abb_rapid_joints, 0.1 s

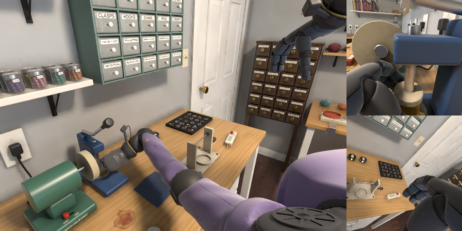R joints 134 -2 -71 82 -93 109 -97, 408 69 1284, 0 0 -100, 100 0 0, 83, tips 17 -11 104, 26 92 107, 7 92 107. L joints 65 10 25 39 -76 -88 137, 591 599 908, 30 65 -70, 85 -52 -12, 50, tips 17 -8 106, 26 -73 107, 7 -73 107. Torso joints 305. Camera -20 408 1377, 90 -12 -41, -14 -99 0
T_ROB_R: MoveAbsJ [134.5,-2.0,-70.7,81.7,-93.0,109.1,-96.9], vmax, fine, tool0;
T_ROB_R: g_MoveTo 82.6;
T_ROB_R: Set_thumb [16.7,-10.7,104.2];
T_ROB_R: Set_index [26.3,91.7,106.6];
T_ROB_R: Set_middle [7.2,91.7,106.6];
T_ROB_L: MoveAbsJ [64.8,9.6,24.7,39.0,-76.1,-88.3,136.8], vmax, fine, tool0;
T_ROB_L: g_MoveTo 49.8;
T_ROB_L: Set_thumb [17.0,-7.5,105.6];
T_ROB_L: Set_index [26.3,-72.9,106.6];
T_ROB_L: Set_middle [7.2,-72.9,106.6];
Set_torso [305.2];

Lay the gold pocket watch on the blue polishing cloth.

T_ROB_L: MoveAbsJ [64.8,9.6,24.7,38.9,-76.1,-88.3,136.8], vmax, fine, tool0;
T_ROB_L: g_MoveTo 26.4;
T_ROB_L: Set_thumb [17.0,-19.4,105.5];
T_ROB_L: Set_index [26.3,-60.9,106.6];
T_ROB_L: Set_middle [7.2,-60.9,106.6];
